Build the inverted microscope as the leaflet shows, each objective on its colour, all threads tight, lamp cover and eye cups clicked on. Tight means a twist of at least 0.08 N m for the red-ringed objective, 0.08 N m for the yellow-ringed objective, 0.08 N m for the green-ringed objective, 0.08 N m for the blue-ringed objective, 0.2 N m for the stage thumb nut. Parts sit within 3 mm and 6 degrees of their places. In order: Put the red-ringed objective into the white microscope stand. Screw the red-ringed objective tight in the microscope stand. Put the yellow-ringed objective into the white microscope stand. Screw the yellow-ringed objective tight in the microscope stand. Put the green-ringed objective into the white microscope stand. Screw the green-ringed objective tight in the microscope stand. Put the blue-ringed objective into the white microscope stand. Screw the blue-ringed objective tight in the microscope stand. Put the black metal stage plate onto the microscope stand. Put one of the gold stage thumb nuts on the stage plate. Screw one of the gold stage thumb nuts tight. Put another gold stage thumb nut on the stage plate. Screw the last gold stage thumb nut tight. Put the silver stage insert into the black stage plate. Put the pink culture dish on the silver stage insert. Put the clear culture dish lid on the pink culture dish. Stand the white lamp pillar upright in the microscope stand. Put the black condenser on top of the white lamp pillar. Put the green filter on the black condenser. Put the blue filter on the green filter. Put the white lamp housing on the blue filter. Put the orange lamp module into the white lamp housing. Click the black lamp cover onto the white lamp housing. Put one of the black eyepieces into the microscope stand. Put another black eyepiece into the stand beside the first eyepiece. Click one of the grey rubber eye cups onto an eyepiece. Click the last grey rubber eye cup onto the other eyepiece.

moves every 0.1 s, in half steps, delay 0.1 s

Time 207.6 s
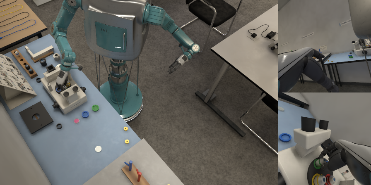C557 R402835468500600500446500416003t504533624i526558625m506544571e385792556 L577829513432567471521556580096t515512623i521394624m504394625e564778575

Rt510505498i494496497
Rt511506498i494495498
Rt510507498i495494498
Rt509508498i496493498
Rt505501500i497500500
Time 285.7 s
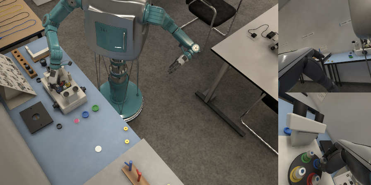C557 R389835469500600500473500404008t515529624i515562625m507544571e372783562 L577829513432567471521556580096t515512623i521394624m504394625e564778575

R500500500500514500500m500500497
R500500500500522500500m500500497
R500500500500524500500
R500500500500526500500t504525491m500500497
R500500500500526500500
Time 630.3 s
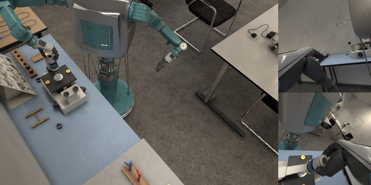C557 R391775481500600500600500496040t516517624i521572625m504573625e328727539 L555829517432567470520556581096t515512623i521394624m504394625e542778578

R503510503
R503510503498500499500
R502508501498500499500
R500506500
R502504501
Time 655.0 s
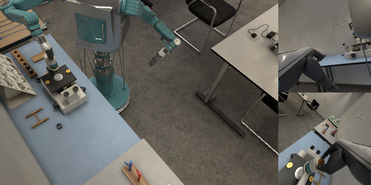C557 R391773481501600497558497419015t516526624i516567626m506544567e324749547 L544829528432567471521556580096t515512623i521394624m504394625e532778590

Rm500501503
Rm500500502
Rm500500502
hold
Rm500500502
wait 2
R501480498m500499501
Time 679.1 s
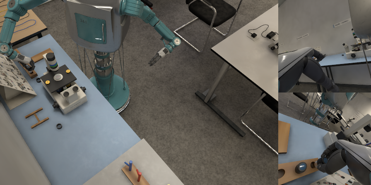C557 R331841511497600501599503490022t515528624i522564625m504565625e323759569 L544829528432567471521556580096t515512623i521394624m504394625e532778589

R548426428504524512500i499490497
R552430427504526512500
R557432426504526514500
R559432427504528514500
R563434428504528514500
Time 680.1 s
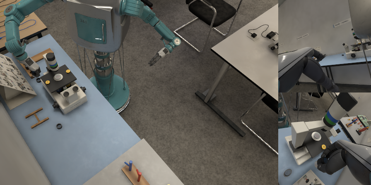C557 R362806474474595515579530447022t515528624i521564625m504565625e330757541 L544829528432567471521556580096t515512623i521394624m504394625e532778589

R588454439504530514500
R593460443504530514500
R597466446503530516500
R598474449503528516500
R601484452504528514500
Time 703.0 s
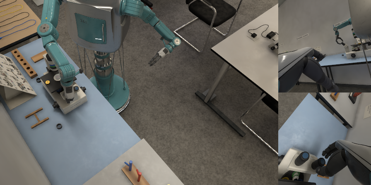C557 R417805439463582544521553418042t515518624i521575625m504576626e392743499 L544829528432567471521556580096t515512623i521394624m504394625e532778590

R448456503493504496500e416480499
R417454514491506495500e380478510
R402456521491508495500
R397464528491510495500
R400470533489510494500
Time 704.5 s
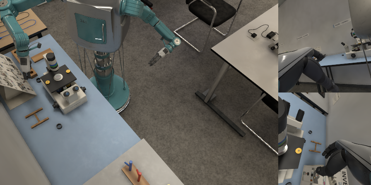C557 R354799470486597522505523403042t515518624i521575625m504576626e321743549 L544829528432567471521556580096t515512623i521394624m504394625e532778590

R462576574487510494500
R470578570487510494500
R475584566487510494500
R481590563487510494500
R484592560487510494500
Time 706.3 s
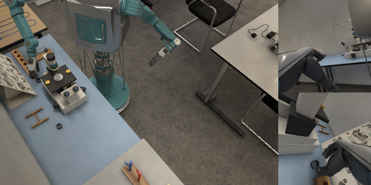C557 R344849503500600500488500401042t515518624i521575625m504576626e320753576 L544829528432567471521556580096t515512623i521394624m504394625e532778590

R499542491
R500548494
R499542496
R499534497
R500528500499500502500
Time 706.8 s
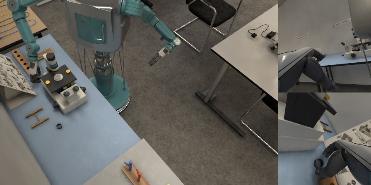C557 R344859501500600500488501401052t514513624i521580625m504580625e323761573 L544829528432567471521556580096t515512623i521394624m504394625e532778590

R500522500
R500518500
hold
hold
hold
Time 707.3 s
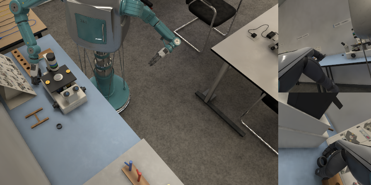C557 R344863501500600500488500401052t514513624i521580625m504580625e325764573 L544829528432567471521556580096t515512623i521394624m504394625e532778590

R500500500t501507500i500495500m500495500
hold
Ri500495500
Rt500504500i500495500m500496500
Rt500504500i500495500m500496500
Rt500504500i500495500m500496500
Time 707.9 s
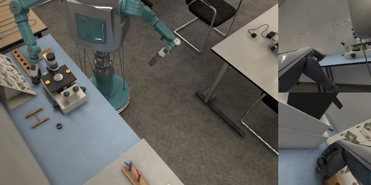C557 R344863501500600500488500401037t515521625i521573625m504574625e325764573 L544829528432567471521556580096t515512623i521394624m504394625e532778590

Rt500504500i500495500m500496500
Rt500504500i500495500m500496500
Rt500504500i500495500m500496501
Rt500499500i501500500m500496501
Rt500504499i500497499m500499500
Rt501512497i500492498m500498498
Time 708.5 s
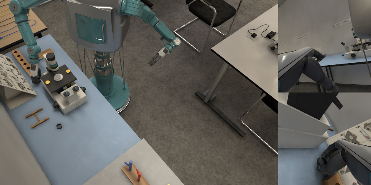C557 R344863501500600500488500401030t515523625i521568626m504568626e325764573 L544829528432567471521556580096t515512623i521394624m504394625e532778590

Rt501521495i499487497m500496498
Rt501516496i499490497m500496498
Ri499490497
R500498500t502515496i499489497m500495498
R500484500t502516496
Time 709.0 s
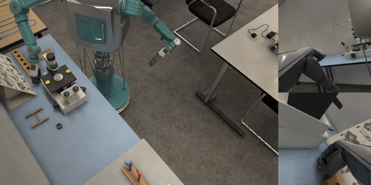C557 R344863501500600500488500401027t515526624i521567625m504569625e325764573 L544829528432567471521556580096t515512623i521394624m504394625e532778590

R499466496
R493450483504496501500i500488497
R488440468506492502500t502517496
R481432449508490503500t502518495i499487497m501495499
R478426433510488501500t502519495
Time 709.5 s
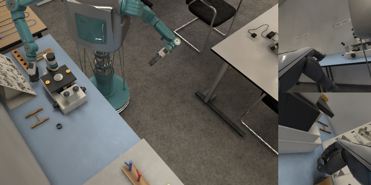C557 R342851497498600503491503400027t515526624i522567625m504568625e321755569 L544829528432567471521556580096t515512623i521394624m504394625e532778590

R479420425512488502500i499487496m501494498e489452446
R485418425513486505500i499486496m500494498e494456443
R497418427513484505500e499460442
R511416430511484504500t502520494e504472446
R524414436513486505500t502521494e508474446
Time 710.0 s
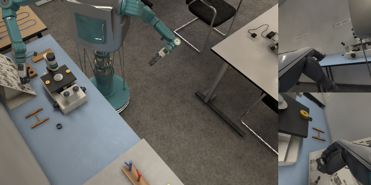C557 R338830478494599513504513401027t515526624i521567626m504568625e319744555 L544830528432567471521556580096t515512623i521394624m504394625e532778589

R540414444513484505500e511474443
R555416451513484505500m501494498e515472438
R567420458513484505500
R577426465513484505500
R586434470513484505500
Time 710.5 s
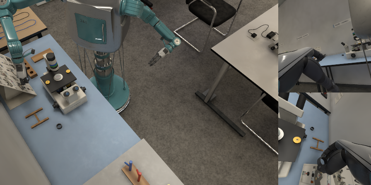C557 R352808465487596523517525405026t515526624i521567626m504568625e324737539 L544829528432567471521556580096t515512623i521394624m504394625e532778590

R593444475515484505500
R601454477515484505500
R605462479513484505500
R608468482513484505500e563480426
R607478484513484505500e571482429
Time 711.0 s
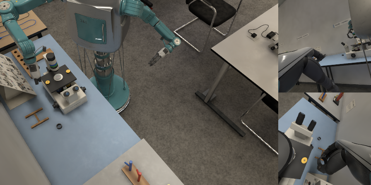C557 R377795459479592533530538412026t515526624i521567626m504568625e337733519 L544829528432567471521556580096t515512623i521394624m504394625e532778590

R609488484513484505500e577490435
R610498483512484502500e587498437
R610504483512484502500
R608514480511486504500
R607524477509486503500
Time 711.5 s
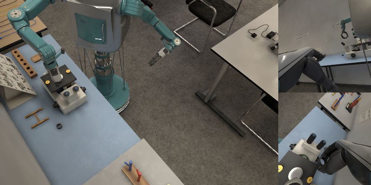C557 R406793455470587540540549423026t515526624i521567626m504568625e362733503 L544829528432567471521556580096t515512623i521394624m504394625e532778590

R601534475509486503500
R591538474509488503500
R571538478506490502500
R548536483504494501500
R522524491
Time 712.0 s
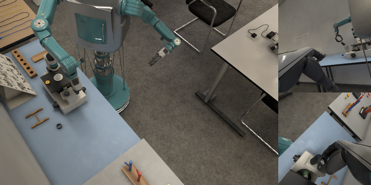C557 R429802449463582544546557432026t515526624i521567626m504568625e391739498 L545830528432567471521556580096t515512623i521394624m504394625e532778590

hold
hold
R498500499498498499500
hold
hold
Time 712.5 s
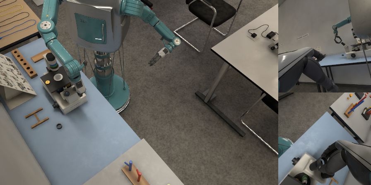C557 R431804448463582544547557433026t515526624i521567626m504568625e392739498 L544829528432567471521556580096t515512623i521394624m504394625e532778590

hold
R496500499502506494500
R490498499506512483500
R486500497506516477500
R488502498505514479500
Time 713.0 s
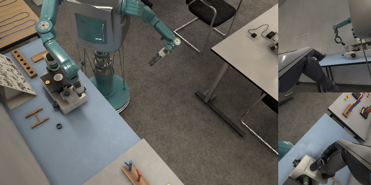C557 R430804448472584547548555431026t515526624i521567626m504568625e389740498 L545830528432567471521556580096t515512623i521394624m504394625e532778590

R491504501503510486500
R495506502502504494500
R499504504
R503502503
R504502501499498502500
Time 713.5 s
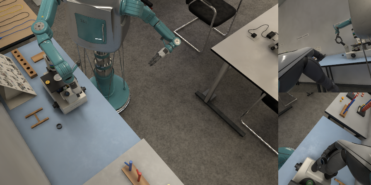C557 R429805448482584550548552430026t515526624i521567626m504568625e384742499 L544829528432567471521556580096t515512623i521394624m504394625e532778590

R504502501497496508500
R503502503495492513500
R505504504495488520500e525486496
R505506504496488518500
R501504503499492510500
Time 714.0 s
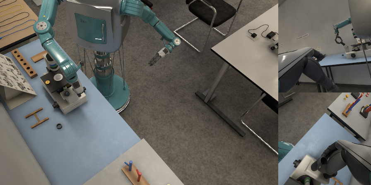C557 R429806449468583546547556432026t515526624i521567626m504568625e388740498 L544829528432567471521556580096t515512623i521394624m504394625e532778590

R499504504499496504500
R497504501
R497504501
R497506501
hold
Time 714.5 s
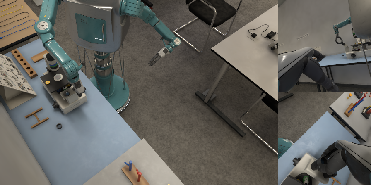C557 R429807449466583545547556432026t515526624i521567626m504568625e388740498 L544829528432567471521556580096t515512623i521394624m504394625e532778590

hold
hold
hold
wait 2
Rt501510498i500493498m500497499
Rt500499500i500499500m500499500
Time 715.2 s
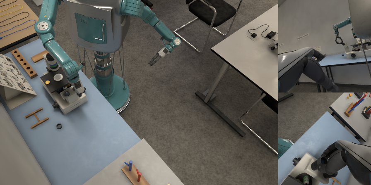C557 R429807449466583545547556432027t516526624i521567626m504568625e388741498 L544829528432567471521556580096t515512623i521394624m504394625e532778590

Ri500501500m500501500
Rt500499500i500502500m500502500
Rt500499500i500502500m500503500
Rt500498500i500503500m500503500
Rt500491500i499510500m500508500
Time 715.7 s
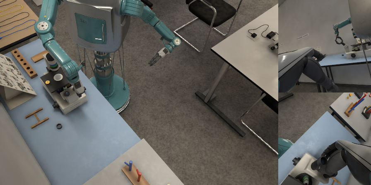C557 R429807449466583545547556432032t516523625i521570626m504571625e388741498 L544829528432567471521556580096t515512623i521394624m504394625e532778590

Ri500509500
hold
hold
Rt499500500
Ri500499500
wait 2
R506488496
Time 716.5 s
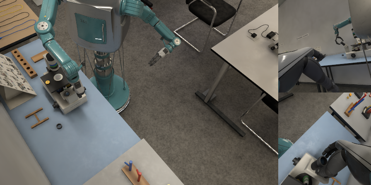C557 R429807449466583545547556432048t515515625i521578626m504578625e388741498 L544829528432567471521556580096t515512623i521394624m504394625e532778590

R510476491
R506462494
R501452503
R498432512
R497420514
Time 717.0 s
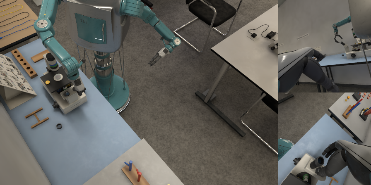C557 R430796449466583545547556432048t515515625i521578626m504578625e387735497 L544829528432567471521556580096t515512623i521394624m504394625e532778590

R499424502
R503442486e516462497
R505468487
R502488494
hold
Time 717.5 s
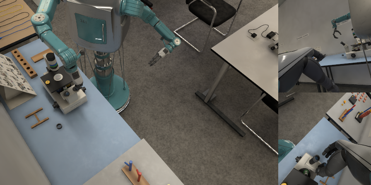C557 R430783448466583545547556432048t515515625i521578626m504578625e387728497 L545830528432567471521556580096t515512623i521394624m504394625e532778590

hold
hold
B501501500
B503505500
B506512500
B510518500
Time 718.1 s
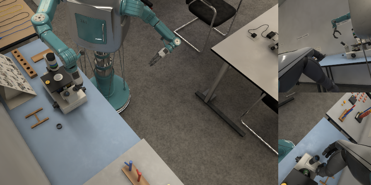C557 R431783447466583545548556432048t515515625i521578626m504578625e389728495 L545829527432568471522556580096t515512623i521394624m504394625e534778588

R503502497 B513523500
B516529500
B519534500
B522538500
B524543501
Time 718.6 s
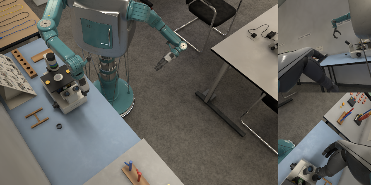C557 R444783435466583545548556432048t515515625i521578626m504578625e403728481 L558829515432567471521556580096t515512623i521394624m504394625e548778574

B526547501
B528551500
B530554500
B531556500
B533558500
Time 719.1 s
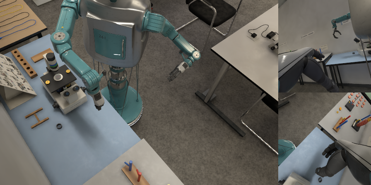C557 R467783412466583545548556432048t515515625i521578626m504578625e427728458 L581829492432567471521556580096t515512623i521394624m504394625e572778551

B534560500
B534561500
B534561501
B534561501
B534561500
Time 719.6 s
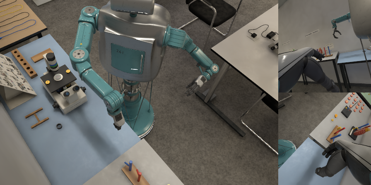C557 R495783384466583545548556432048t515515625i521578626m504578625e455728430 L609829465432567471521556580096t515512623i521394624m504394625e600778523

B533559500
B532557500
B530555500
B529552500
B527548501
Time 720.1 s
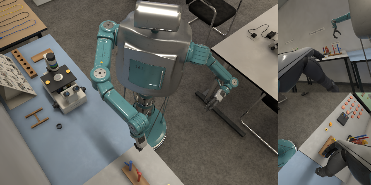C557 R521783358466583545548556432048t515515625i521578626m504578625e481728405 L636829439432567471521556580096t515512623i521394624m504394625e626778498

B525544501
B522540500
B520536500
B517531500
B514525500
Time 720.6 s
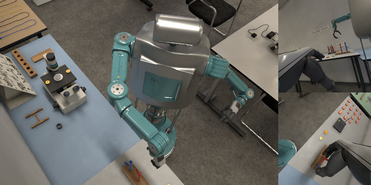C557 R541783340466583545548556432048t515515625i521578626m504578625e499728387 L654830420432567471521556580096t515512623i521394624m504394625e643778481

B511519500
B508514500
B505508500
hold
hold
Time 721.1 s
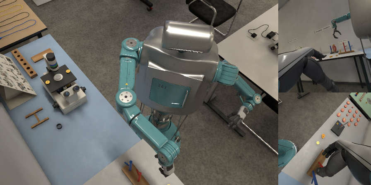C557 R547783333466583545548556433048t515515625i521578626m504578625e504728382 L661830413432567471521556580096t515512623i521394624m504394625e649778475

R466490507497510501500t500499500i500501500
R434484509494520504500t500498500i500502500m500502501
R408482511494530506500m500502501
R398482514494534506500m500502500
R396488513491536508500e408484528
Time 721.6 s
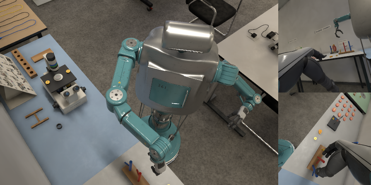C557 R532780335470583546534555423051t515514625i521580626m504580626e486726385 L661829414432567471521556580096t515512623i521394624m504394625e649778475

R396496513491536508500e415486532
R399504512491536508500
R402508515493538508500
R408514517493538508500
R411518518491536508500
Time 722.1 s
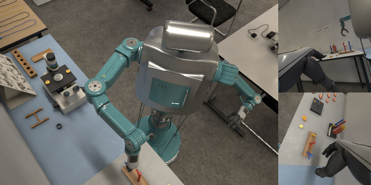C557 R506780339481586548502549413051t515514625i521580626m504581625e466725394 L661829414432567471521556580096t515512623i521394624m504394625e649778475

R413524521491536508500
R413528525492536506500e448504541
R417530527494536506500
R421530528491536508500
R425532529491536508500
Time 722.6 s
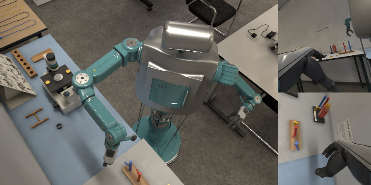C557 R483787345492589545470541414051t515514625i521580626m504581625e452727406 L661829414432567471521556580096t515512623i521394624m504394625e649778475

R426534530491536508500
R426536530493536508500
R426540530493536508500
R430540531491536508500e474508540
R434540532491536508500e476508538
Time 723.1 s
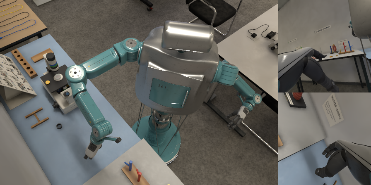C557 R464797353500592540440532426051t515514625i521580626m504581625e443731417 L661829414432567471521556580096t515512623i521394624m504394625e649778475

R436538533491536508500
R439540536491536508500
R440540539491536508500
R440542541491536508500
R439544543490536509500
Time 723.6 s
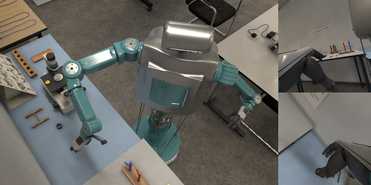C557 R447808363506595531417522449051t515514625i521580626m504581625e438735427 L661829414432567471521556580096t515512623i521394624m504394625e649778475

R439546543490536509500
R438546544491536508500
R440546547491536508500
R441546548491536508500e493510525
R443546550491538508500e495508521
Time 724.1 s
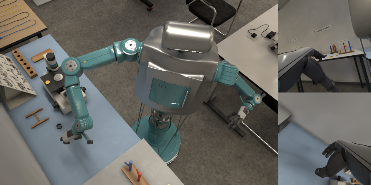C557 R433819373507597522404513475051t515514625i521580626m504581625e436739434 L661829414432567471521556580096t515512623i521394624m504394625e649778475

R442548552491538508500
R441550554491536508500
R443550556491536508500
R441548560491536508500
R442550565491536508500
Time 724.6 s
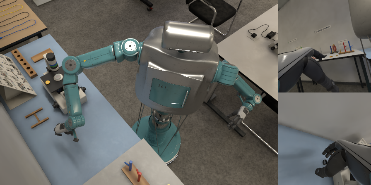C557 R416833389506599510401505511051t515514625i521580626m504581625e435743442 L661829414432567471521556580096t515512623i521394624m504394625e649778475

R441554568491536508500
R444554572491536508500
R448550573493532508500
R457538564494526506500
R469526548494520504500
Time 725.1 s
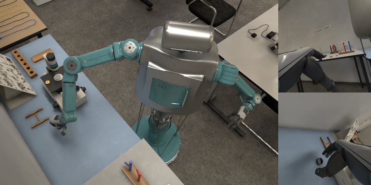C557 R401847407502600501409501541051t515514625i521580626m504581625e435748447 L661829414432567471521556580096t515512623i521394624m504394625e649778475

R482512528
hold
R498500499
hold
hold
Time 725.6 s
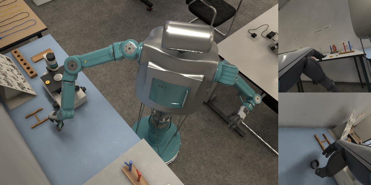C557 R398849412500600499412500547051t515514625i521580626m504581625e436749448 L661829414432567471521556580096t515512623i521394624m504394625e649778475

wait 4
R501500498
R503500499500502500500
hold
hold
hold
